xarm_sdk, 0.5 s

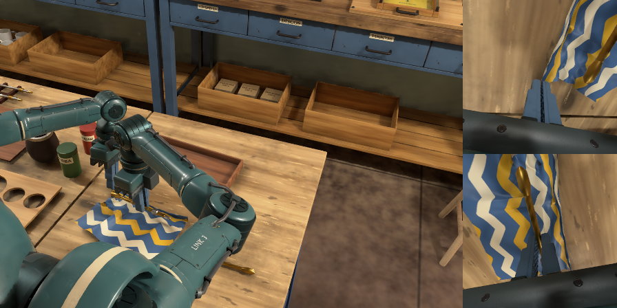R 496 -2 49, 0 0 -100, 99 -15 0, 7. L 556 117 25, -20 0 -98, -98 -1 20, 2. Base. Camera -148 -415 816, 74 23 -63, 33 -94 4
right.set_servo_cartesian([495.6, -1.6, 49.1, -179.9, 0.2, 81.6])
right.set_gripper_position(55)
left.set_servo_cartesian([556.4, 116.8, 24.8, 168.4, -0.2, -89.6])
left.set_gripper_position(13)
base.move(0.0, 0.0, 0.0)

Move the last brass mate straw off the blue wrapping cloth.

right.set_servo_cartesian([492.8, -33.7, 62.2, -180.0, 0.2, 83.2])
right.set_gripper_position(53)
left.set_servo_cartesian([556.4, 116.7, 24.8, 168.3, -0.2, -89.6])
left.set_gripper_position(1)
base.move(0.0, -0.2, 0.0)
